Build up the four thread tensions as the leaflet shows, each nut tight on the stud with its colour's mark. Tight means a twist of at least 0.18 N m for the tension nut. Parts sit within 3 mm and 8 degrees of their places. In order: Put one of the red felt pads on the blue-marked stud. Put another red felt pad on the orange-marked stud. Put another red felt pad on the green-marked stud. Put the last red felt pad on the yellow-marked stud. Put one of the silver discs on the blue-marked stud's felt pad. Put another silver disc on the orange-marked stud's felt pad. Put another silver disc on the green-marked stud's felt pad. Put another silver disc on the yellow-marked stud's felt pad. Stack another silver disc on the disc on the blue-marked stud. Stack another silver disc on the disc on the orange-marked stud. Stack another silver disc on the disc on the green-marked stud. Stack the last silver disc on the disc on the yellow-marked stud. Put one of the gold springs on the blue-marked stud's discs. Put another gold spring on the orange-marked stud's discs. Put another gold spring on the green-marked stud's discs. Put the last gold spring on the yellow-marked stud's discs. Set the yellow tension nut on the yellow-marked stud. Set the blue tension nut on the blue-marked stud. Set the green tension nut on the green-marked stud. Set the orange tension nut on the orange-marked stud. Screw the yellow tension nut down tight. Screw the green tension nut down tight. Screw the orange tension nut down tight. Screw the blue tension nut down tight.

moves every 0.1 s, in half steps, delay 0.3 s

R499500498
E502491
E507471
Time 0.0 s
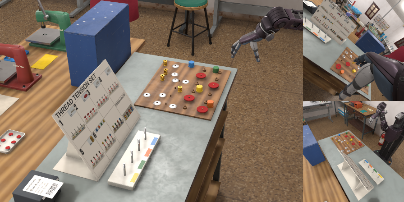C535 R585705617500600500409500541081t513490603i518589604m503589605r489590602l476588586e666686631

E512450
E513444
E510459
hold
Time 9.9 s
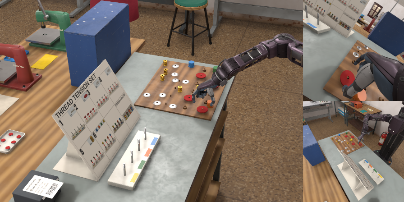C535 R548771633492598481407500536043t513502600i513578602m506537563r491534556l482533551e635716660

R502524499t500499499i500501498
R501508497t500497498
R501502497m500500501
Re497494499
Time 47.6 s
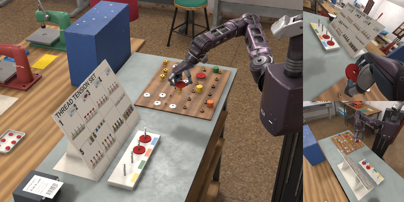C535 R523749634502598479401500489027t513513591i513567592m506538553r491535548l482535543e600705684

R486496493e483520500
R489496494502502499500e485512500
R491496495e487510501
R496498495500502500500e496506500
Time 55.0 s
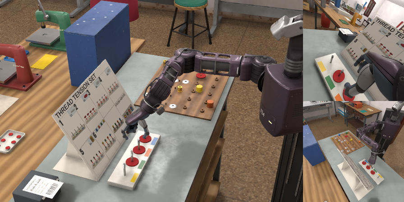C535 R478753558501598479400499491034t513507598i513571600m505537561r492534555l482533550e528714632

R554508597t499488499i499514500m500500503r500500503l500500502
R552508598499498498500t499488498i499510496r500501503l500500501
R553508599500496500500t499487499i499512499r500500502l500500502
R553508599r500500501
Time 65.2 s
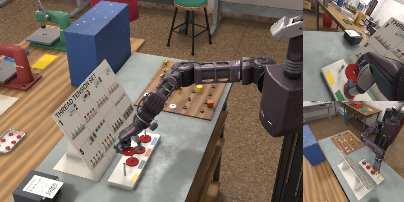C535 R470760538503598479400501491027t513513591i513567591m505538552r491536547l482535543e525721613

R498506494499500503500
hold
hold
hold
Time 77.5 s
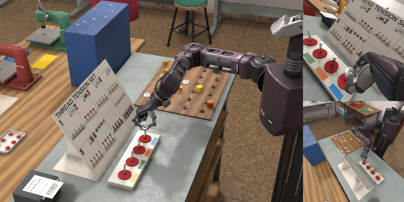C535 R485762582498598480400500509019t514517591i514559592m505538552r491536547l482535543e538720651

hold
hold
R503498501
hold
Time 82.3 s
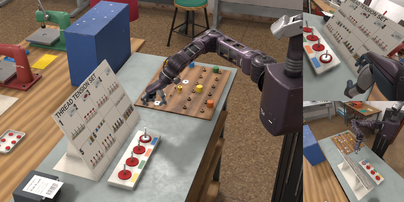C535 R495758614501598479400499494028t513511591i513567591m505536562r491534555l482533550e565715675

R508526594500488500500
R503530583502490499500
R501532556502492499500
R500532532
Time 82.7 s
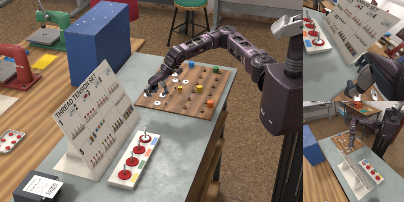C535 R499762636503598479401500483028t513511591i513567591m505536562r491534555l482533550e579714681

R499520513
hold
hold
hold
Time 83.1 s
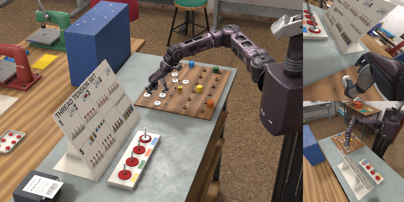C535 R499768650505598479403500478028t513511591i513567591m505536562r491534555l482533550e583714682

hold
hold
hold
R500500496
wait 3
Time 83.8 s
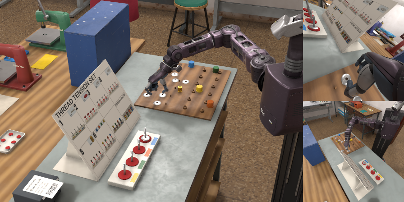C535 R499769650505598480403500478028t513511591i513567591m505536562r491534555l482533550e582714682

R502520499
R503542501
R501550502
R500546500
R500534496
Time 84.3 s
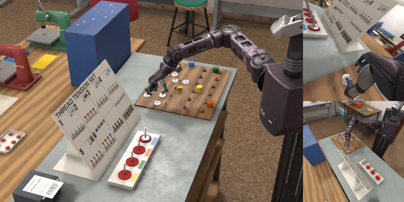C535 R499771650505598480403500478028t513511591i513567591m505536562r491534555l482533550e582714682

R501520497
R501508497501500502500
hold
hold
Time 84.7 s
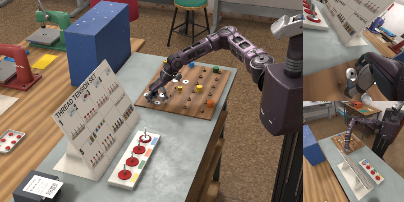C535 R499781650505598480403500478028t513511591i513567591m505536562r491534555l482533550e580716681

Rt500504500i500495500
Rt501506499i501495500
Ri501495500
Ri501495500
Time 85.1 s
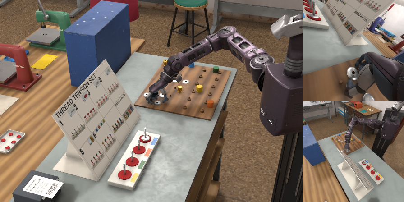C535 R499782650504598480403500477028t513511591i513567591m505536562r491534555l482533550e580716681

Rt500501500
Ri500499500
Ri500496499
Rm500500498r500500498l500500499
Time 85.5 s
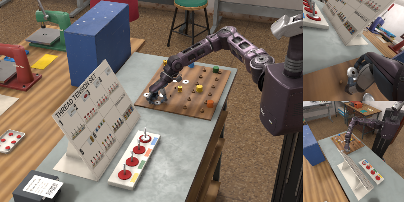C535 R499782650504598480403500478019t514517590i514561592m505536562r491534555l482533550e580716681

Rt500504499i501494498l500500498
R499494498i501493498m500500498r500500497
R501486497t500505499m500500498l500500498
R501474497t500506498i501492497m500500498r500500498
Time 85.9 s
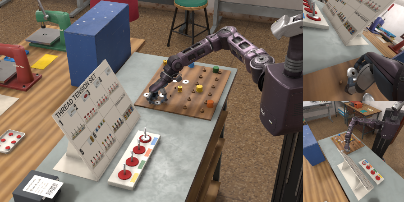C535 R499782650504598480403500478019t514517590i514560592m505536561r491534554l482533549e580716681

R501466497t500507498i501491497m500500497r500501498l500501498
R501460497t500506498i501493498r500500498
R501460497m500500497r500500498l501501498
R499474498r500500498l500501498
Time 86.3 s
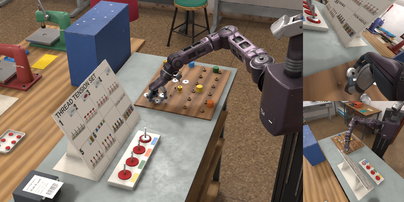C535 R499778650504598480403500478018t514517591i514559592m505536559r492534552l482533547e581715681

Ri501492497m500500498r500501498
hold
hold
R500480483t499506498m500501499r500501499l500500499
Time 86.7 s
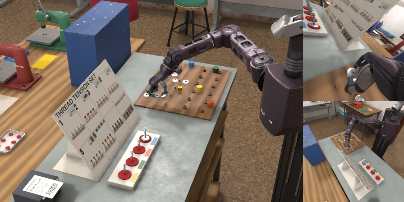C535 R499772650504598480403500478018t514517591i514560592m505536555r492534549l482535544e582714682

R498462464500502500500
R497458432500504500500
R493466408500506500500m500501499r500501499
R489476392500506500500
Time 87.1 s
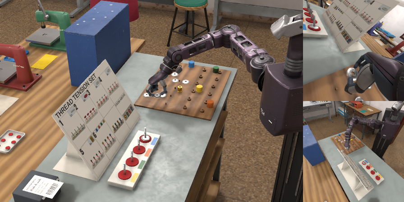C535 R499769648504598480403500478018t514517591i514560592m505537554r492535548l482535543e582714682

R486482389500508500500t500508497i502490496
R483486388500508500500t500509497i502489496
R481488389500510500500t500511496i502488495e423504464
R479488388500510500500t500512496i502487495e417500454
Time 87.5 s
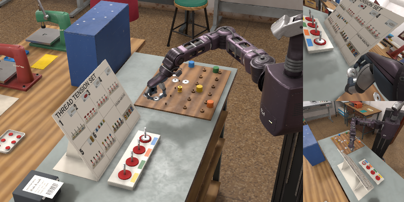C535 R497763629503598480402500482019t514517591i514559592m505538553r492536547l481535543e576715680

R477488389498510501500t500513495i502486494
R476490391498510501500
R471490391500508500500
R469492392500508500500t500511496i502487495
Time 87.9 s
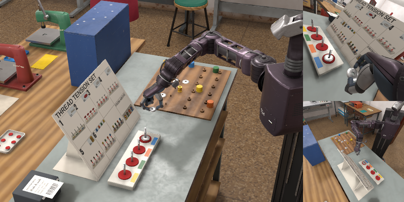C535 R492760606502598480401500489019t514517591i514559592m505538553r492536547l481535543e559716672

R467494392500508500500t500510496i502489495
R467498401500508500500t500509497i502490496e439496412
R469504413501506502500t500510496i502489495
R478514435501504502500t500511496i502487495
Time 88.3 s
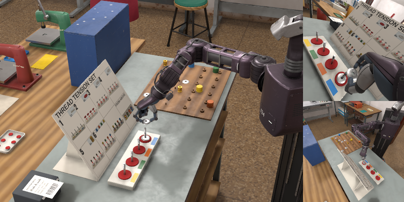C535 R486759583501598479400500496019t514517591i514559592m505538553r492536547l481535543e542717656

R488520460t500513496i502486494
R496516480498502501500t500513495i503485493
Rt500509496i502489495
Rt499506497i501493497
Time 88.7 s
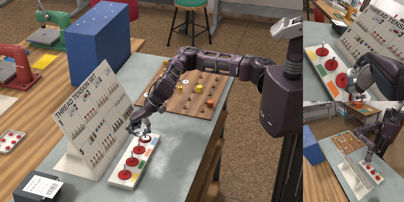C535 R480761566501598480400501499019t514517591i514559592m505538553r492536547l481535543e531718639

R503498501501500502500
hold
Rt499505498
hold
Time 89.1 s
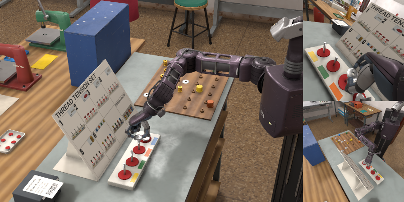C535 R479762565500598479400500500019t514518591i514560592m505538553r492536547l481535543e530719637

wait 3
R504498500
hold
R502498499
hold
R501500497
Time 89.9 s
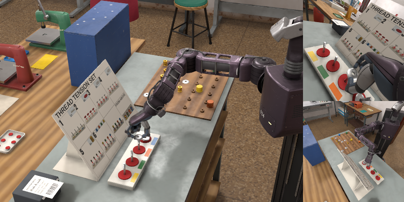C535 R479762565500598479400500500019t514518591i514560592m505538553r492536547l481535543e530719637

R503504497
R503508497
R503510497
R502508499
R502504499
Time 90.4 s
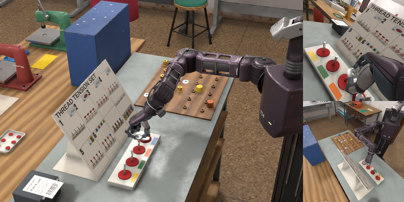C535 R479762565500598479400500500019t514518591i514560592m505538553r492536547l481535543e530719637

hold
hold
R504526499
R504554499
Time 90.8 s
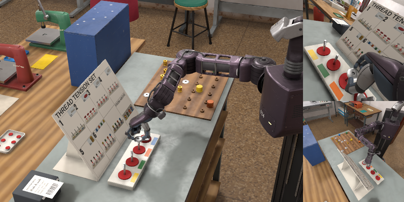C535 R479764565500598479400500500019t514518591i514560592m505538553r492536547l481535543e530720637

R501560497
R501546497t500504499i501494498
R502524499500500500500t500501499i500498499
R502506499t500499500i500501500
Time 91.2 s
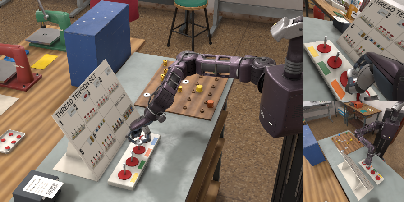C535 R480770565500598479400500500019t513518591i514560592m505538553r492536547l481535543e531723637

Rt500496500i500504500
Rt499494500i499506500
Rt498494500i499507499m500499504r500498502l501498502
Rt499497500m500500505r500499503l501498503
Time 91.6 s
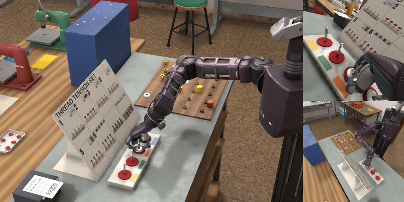C535 R479776565500598479400500500019t514518591i514560592m505538553r492536547l481535543e531727636

Rt500499500m500500505r500498506l500499504
Rm500500505
Rm500499504r500500503l500500502
Rm500499503r500500502
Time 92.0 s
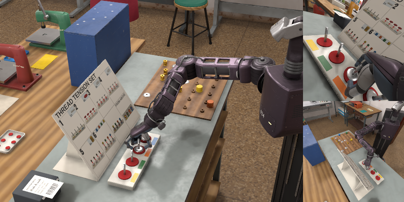C535 R479776565500598479400500500029t512511591i513568591m505538557r492535550l482533545e531727636

Rr500500502l500500501
Rl500500501
R504496499l500500501
R504474499l501500502
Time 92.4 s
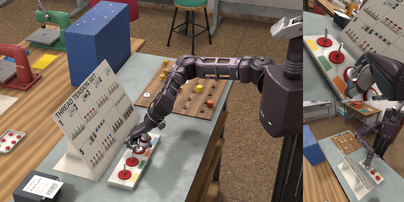C535 R479776565500598479400500500029t512511591i513568591m505536562r492534554l482533548e531727636

R502446499e497466503
R503418503
R511406511
R529426540500496500500
R546456572500492500500
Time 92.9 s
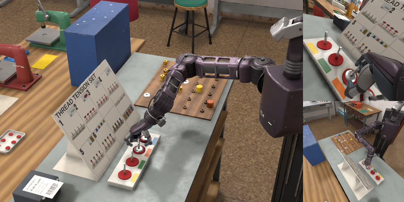C535 R479769565500598479400500500029t512511591i513568591m505536562r492534555l482533550e531721637

R553480595502492499500
R551494600502490499500
R547504600499490498500
R542508604499488498500
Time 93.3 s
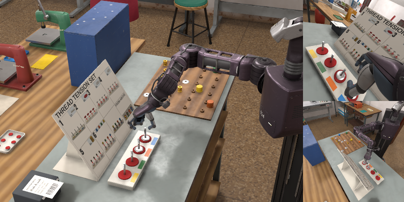C535 R484756573500598479400499498029t512511591i513568591m505536562r492534555l482533550e535716646

R534510605502488499500
R525510606502488499500
R517510607500488500500
R510510610500488500500
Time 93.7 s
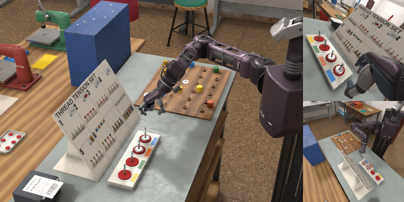C535 R494756595502598479400500490029t512511591i513568591m505536562r492534555l482533550e551717666

R503510609500488500500
R496510609502488499500
R488510608502488499500
R481510609502488499500
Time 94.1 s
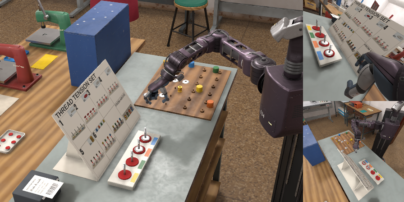C535 R498758619503598479402499481029t512511591i513568591m505536562r492534555l482533550e570717677

R473512606500490500500
R470516603500490500500
R466522593502492499500
R467526580503492501500
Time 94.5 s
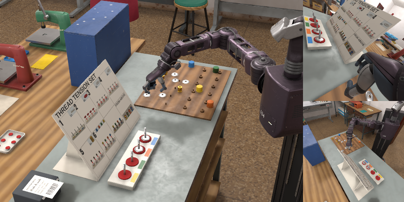C535 R496761642506598480404500473029t512511591i513568591m505536562r492534555l482533550e578716681

R475528555
R486528534
R495518515
R499506503
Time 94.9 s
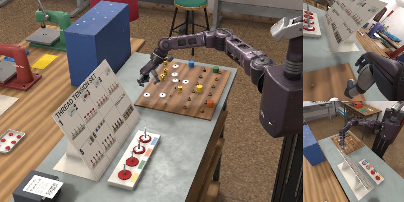C535 R489765663507598480406500467029t512511591i513568591m505536562r492534555l482533550e573717679

hold
R501498497
hold
hold
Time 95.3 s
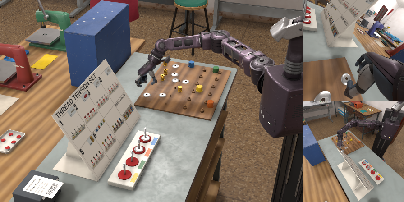C535 R487769668507598480406500466029t512511591i513568591m505536562r492534555l482533550e571719678

R501520497e494494496
R501542497
R502552499
R502548499
R502534499
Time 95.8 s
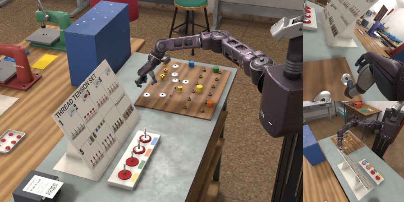C535 R487771667507598480406500466029t512511591i513568591m505536562r492534555l482533550e570718678

R501520497
hold
R501502497
hold
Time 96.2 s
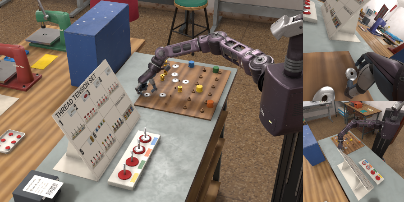C535 R487780668507598480406500466029t512511591i513568591m505536562r492534555l482533550e568720677

Rt501506500i500495500
hold
Ri501495500
Ri501495500
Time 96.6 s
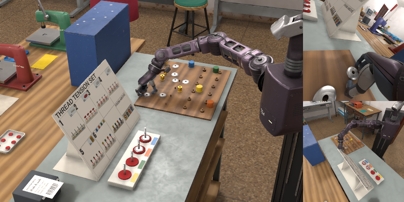C535 R487782668507598480406500466029t512511591i513568591m505536562r492534555l482533550e568720676

Ri500495500
Ri500499500
R501494497t500501499i501497499l500500499
R501488497m500500498r500500498l500500498
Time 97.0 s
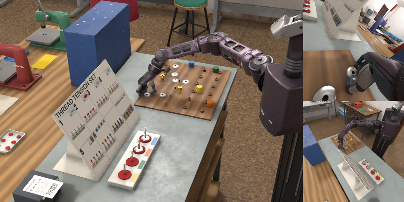C535 R487782668507598480406500466020t513517591i514562592m505536562r492534555l482533550e568720676

R501480497500498500500t501504499i501494499
R501470497t500505499i500494499m500500497r500500498l500500498
R502464499t500505499i500494499r500500498l500500498
R502460499t500502501i499502501m500500503r500500502l500500502
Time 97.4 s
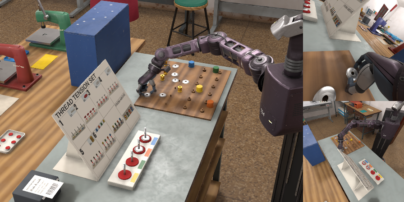C535 R487780668507598481406500466017t513517590i515558591m505537561r492534554l482533549e569720677

R502466499t500502500i500499500m500500503r500500502l500500502
R501482497t500500501i499503501m500500503
Rr500500501l500500501
hold
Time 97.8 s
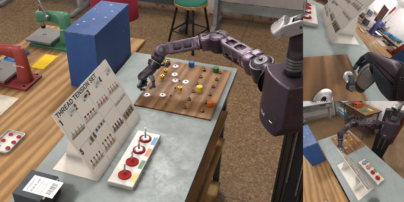C535 R487774668507598481406500465010t514522590i515553590m505536560r492534553l482533548e570718677

Ri500501500
hold
hold
R500500496
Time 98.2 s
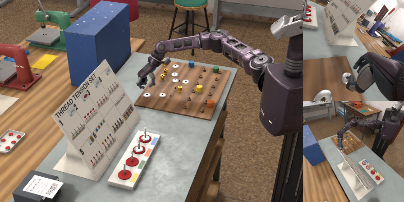C535 R487772668507598480406500465011t514523591i514556591m505536562r492534555l482533550e570718677

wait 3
R501492497500488500500t499490501i498511500
R501488497500478500500t499489500
R502486499500472500500t499491500
R502488499500474500500i500503500
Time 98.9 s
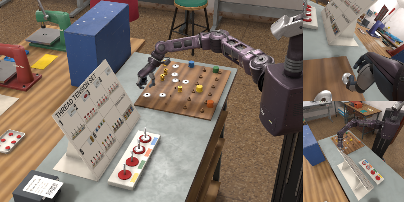C535 R487772667507598480406500465011t514523591i514557591m505536562r492534555l482533550e570718677

R501492497500484500500
hold
R501498497500498500500
hold
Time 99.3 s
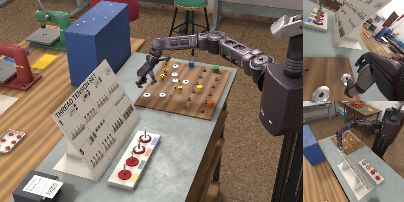C535 R487770668510598482414500449028t513512591i513567591m505536563r492534555l482533550e566719675

hold
R502520499
R503542501
R503552501
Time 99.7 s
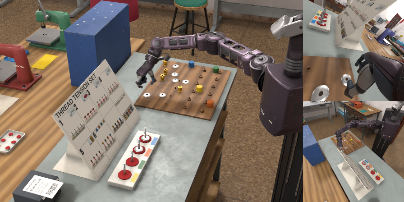C535 R487769667511598482416500446028t513511591i513568592m505536563r492534555l482533550e565719675

R502546499
R501534497
R501520497
R501508497
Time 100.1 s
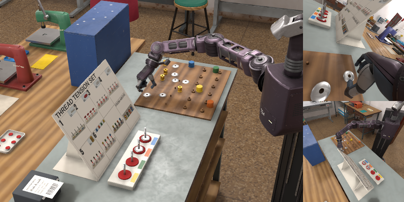C535 R487776668511598482415500447028t513511591i513568592m505536563r492534555l482533550e564721674

hold
hold
Rt501504500i500495500
Rt501506500
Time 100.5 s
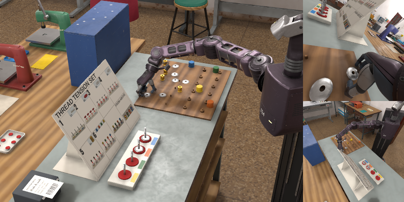C535 R487782668511598482415500447028t513511591i513568592m505536563r492534555l482533550e563723673

Ri501495500
Ri501495500
hold
Rt500498499i500498499
Rt500501499i500497499m500500498r500500499l500500499
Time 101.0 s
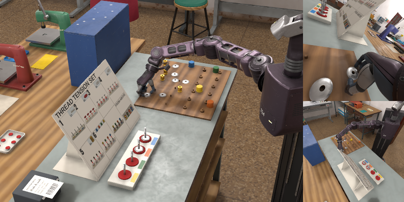C535 R487782668511598482415500447021t514516591i514563592m505536563r492534555l482533550e563723673

R502492499i500497499r500500498l500500498
R502484499t500503499i501495499m500500498
R501474497t500504499i501494499m500500498r500500498l500500498
R501466497t500505499i501493498m500500497r500500498l501500498
